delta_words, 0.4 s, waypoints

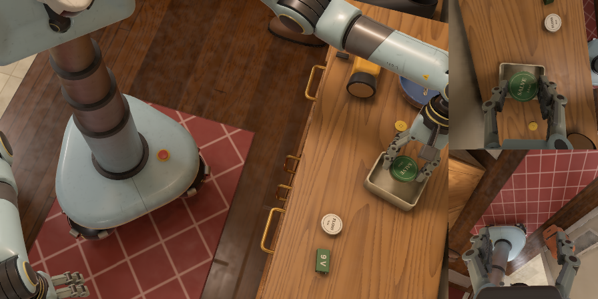R -337 1025 135, -1 100 2, -89 0 -46, 104. L 366 940 384, -18 94 -30, -86 0 51, 54. Camera 1847, 0 91 41, 100 0 0

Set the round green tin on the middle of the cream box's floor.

R right 0 tipaway 0 L right 1 down 10 near 4 cw 2 close 9
